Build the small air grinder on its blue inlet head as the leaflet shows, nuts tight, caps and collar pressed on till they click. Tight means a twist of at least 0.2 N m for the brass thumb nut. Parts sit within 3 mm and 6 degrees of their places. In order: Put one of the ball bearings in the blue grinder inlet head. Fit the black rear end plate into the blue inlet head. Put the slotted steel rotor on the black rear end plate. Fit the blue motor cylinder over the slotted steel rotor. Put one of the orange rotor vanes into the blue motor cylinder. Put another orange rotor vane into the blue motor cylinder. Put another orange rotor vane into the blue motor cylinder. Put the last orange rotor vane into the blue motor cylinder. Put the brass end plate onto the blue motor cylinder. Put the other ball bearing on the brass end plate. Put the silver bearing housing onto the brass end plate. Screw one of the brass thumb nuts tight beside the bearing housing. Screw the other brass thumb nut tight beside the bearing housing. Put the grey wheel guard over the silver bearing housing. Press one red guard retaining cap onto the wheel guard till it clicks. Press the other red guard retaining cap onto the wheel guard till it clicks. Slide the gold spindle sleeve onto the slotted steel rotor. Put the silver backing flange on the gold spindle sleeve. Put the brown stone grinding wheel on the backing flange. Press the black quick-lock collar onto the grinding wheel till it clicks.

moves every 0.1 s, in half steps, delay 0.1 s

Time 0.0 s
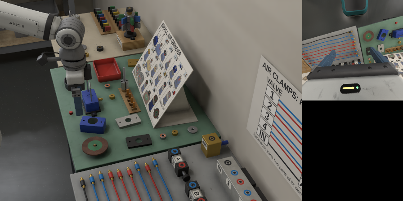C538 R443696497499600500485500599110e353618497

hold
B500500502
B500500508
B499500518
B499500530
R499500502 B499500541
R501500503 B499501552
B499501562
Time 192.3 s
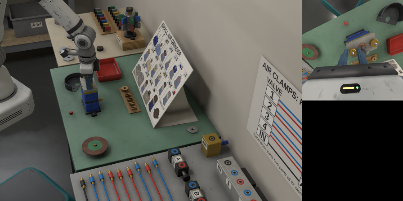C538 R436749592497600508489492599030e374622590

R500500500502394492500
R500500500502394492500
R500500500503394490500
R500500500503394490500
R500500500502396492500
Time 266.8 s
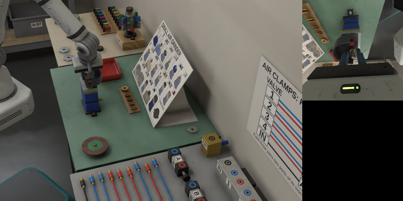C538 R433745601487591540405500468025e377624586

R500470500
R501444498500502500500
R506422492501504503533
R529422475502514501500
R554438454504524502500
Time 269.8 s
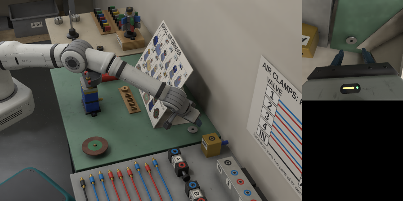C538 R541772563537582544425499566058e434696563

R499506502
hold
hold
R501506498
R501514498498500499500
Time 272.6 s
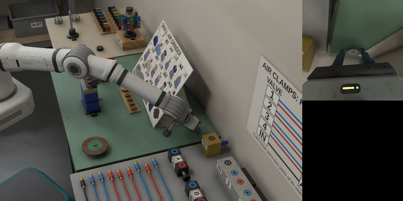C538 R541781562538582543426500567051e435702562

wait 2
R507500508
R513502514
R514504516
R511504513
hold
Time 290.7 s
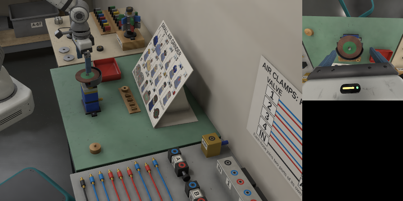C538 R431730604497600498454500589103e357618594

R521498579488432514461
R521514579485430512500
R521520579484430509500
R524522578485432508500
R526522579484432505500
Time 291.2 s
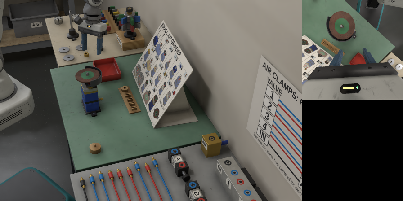C538 R436729625491598481410500543058e370622605

R528522580483430502500
R528522580484430501500
R529522579483432498500
R530522579482432495500
R530522584483430493500
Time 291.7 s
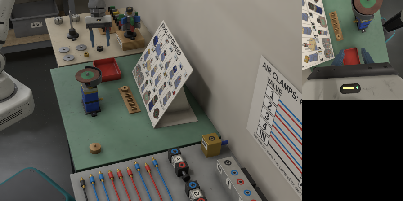C538 R444735647507593464402499479055e378629621

R532522585487430491500
R541524585488432489500
R554526585489436487500
R572528579490444488500
R583530566494456490500
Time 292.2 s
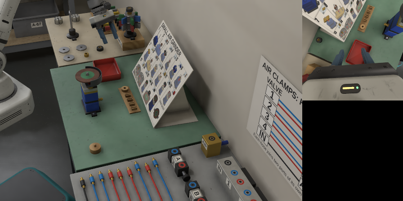C538 R454742670538586465434499425055e381636635

R591530550498470492500
R598530538500482496500
R603528527502492496500
R604528521
R603528519
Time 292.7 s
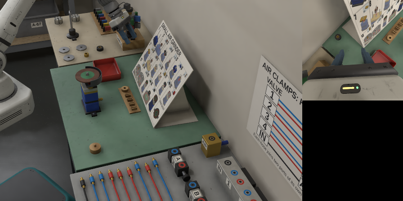C538 R479750684550582474455499410055e394651644

R602530518
R603536516
R595542514
R570558510
R541568504
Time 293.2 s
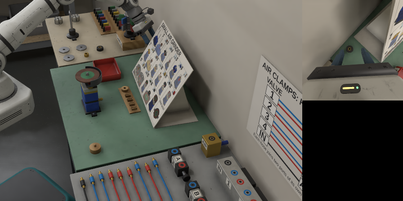C538 R505760690551582474456499410055e410674650

R519556499
R506536497
R501516498
hold
hold
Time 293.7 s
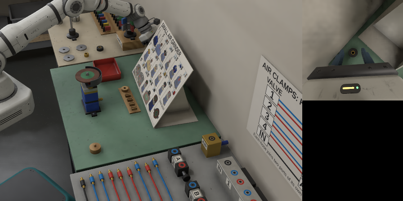C538 R510772690551582474455500411055e414686651

hold
R499508497
R499518497
R501530498
R500534500498500499500
R500530500
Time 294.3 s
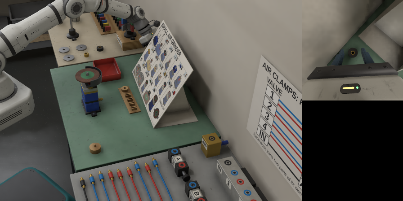C538 R510775690551582475455500411055e415688652

R500520500
R500512500
R500504500
hold
R500498500500500500470
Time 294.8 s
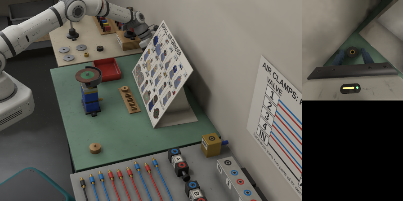C538 R510781690551582474455499411055e416692653

hold
hold
hold
hold
hold
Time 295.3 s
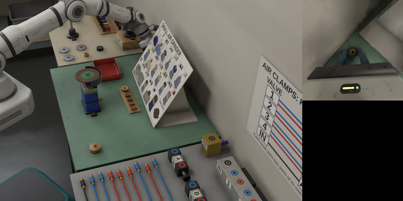C538 R510781690551582474455499411037e416692653

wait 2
R498486499
R493470496
R472452489
R446444483502500501500
R423442475
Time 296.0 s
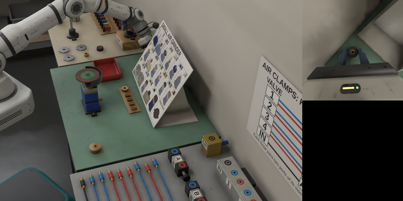C538 R508775689552582474455500410036e414685652

R409450470
R401456468
R400460467
R402462464500502500500
R403462460499504502500
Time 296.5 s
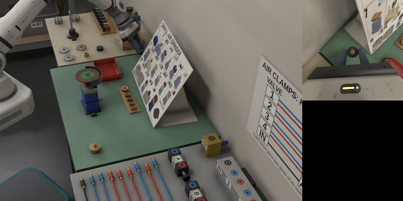C538 R484762681552582475456501410036e400657646

R408460451499508502500
R414460441499512502500
R425460428499516502500
R434460420499522502500
R444460409499526502500
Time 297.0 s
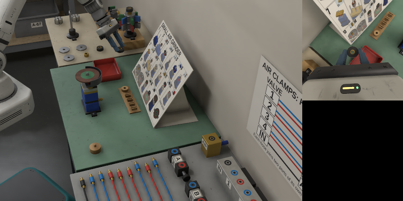C538 R461751667550582471449501414036e384639636

R453460400499530502500
R461462398500532500500
R464462397498532499500
R464462397497532501500
R462462396499534502500
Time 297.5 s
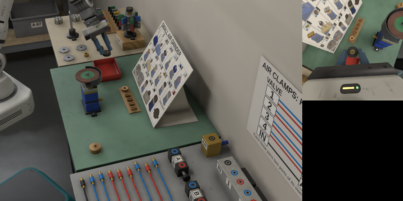C538 R448741641541582460428501430036e374627621

R464462397499534502500
R464462397499532502500
R462464396500532500500
R463470399500532500500
R471488414497528501500
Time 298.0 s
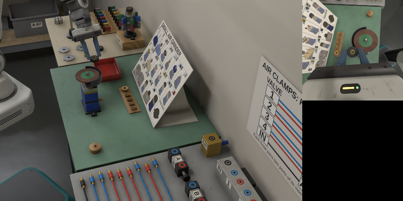C538 R438731614527582450411501454036e364620606

R479510437497522501500
R488526467
R497528489
R500518500
hold
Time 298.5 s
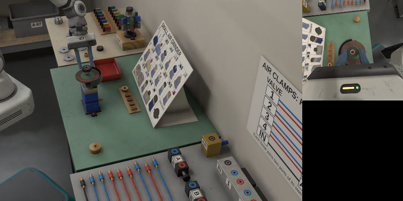C538 R433734600519582446405500468036e363620603

hold
hold
hold
R500502500500502500500
R500504500
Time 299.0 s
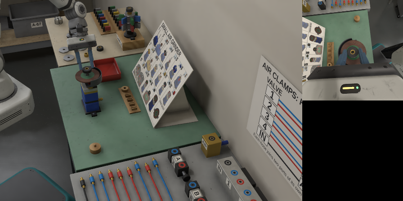C538 R433734600519582446405500468036e363620603

R500506500
R500506500
R500506500
R500506500
R500506500
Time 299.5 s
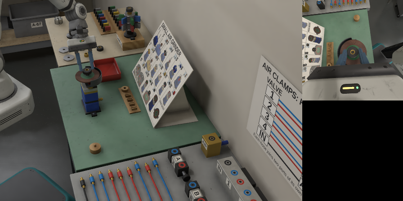C538 R433736600518582446405500469036e365620603

R500506500
R500508500
R500510500
R500510500
R500510500
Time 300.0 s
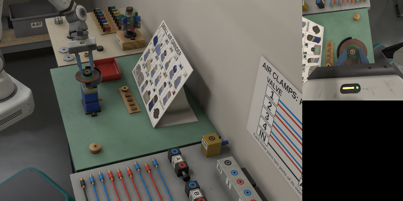C538 R433738600518582446405500469036e366621604

R500508500
R500508500502500501500
R500500500500500500500
hold
hold
hold
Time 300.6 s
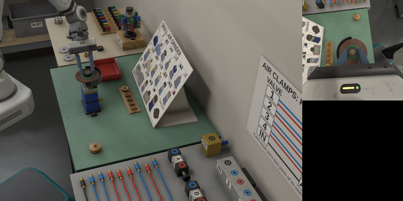C538 R433739600518582445405500469036e367621605

hold
hold
R500500500502500501500
R500498500
hold
R500496500
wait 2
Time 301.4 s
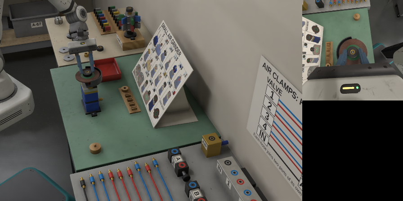C538 R433739600518582446405500469036e367621604

hold
R500500500
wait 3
R500498500500500500514
R500498500500500500510
hold
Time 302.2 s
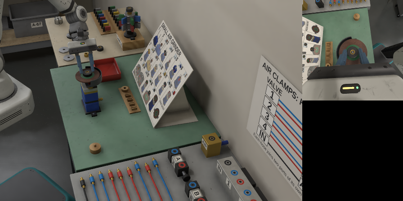C538 R433739600518582446405500469036e367621604

hold
hold
hold
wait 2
R500486500
R500470500
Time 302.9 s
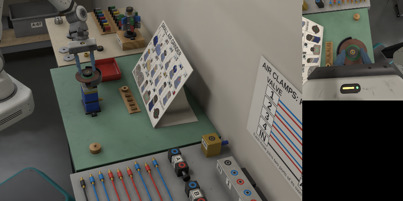C538 R433738600518582446405500469046e367621604

R497444501504500500500
R496424500511500501500
R493426496520500506500
R491442495528500511500
R492452498535500512500
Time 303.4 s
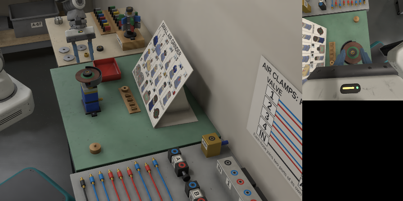C538 R432724599516587452405500469046e354618598

R489454499535500512500
R488454498535500512500
R489456499535500512500
R492458498533500511500
R492462498529500509500
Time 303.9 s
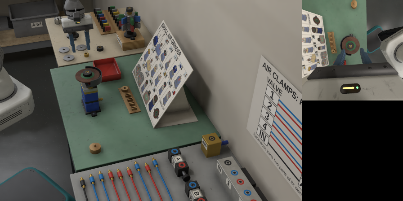C538 R430711599506598483405500469046e343617592

R494472499521500507500
R496482500512500504500
R499492502505500503500
hold
R500500500
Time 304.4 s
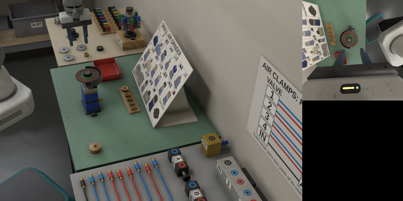C538 R428704599500600500405501469046e340616591

hold
hold
hold
hold
hold
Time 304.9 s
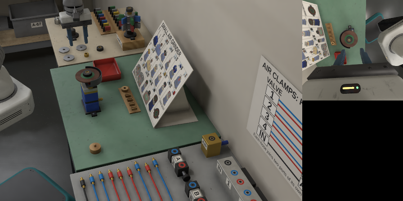C538 R428704599500600500405500469046e340616591

hold
hold
hold
hold
hold
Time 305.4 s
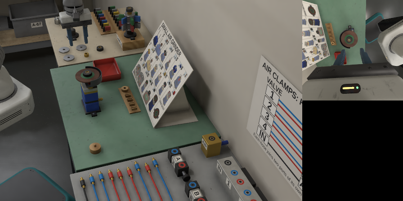C538 R428705599500600500405500469046e340616591

done
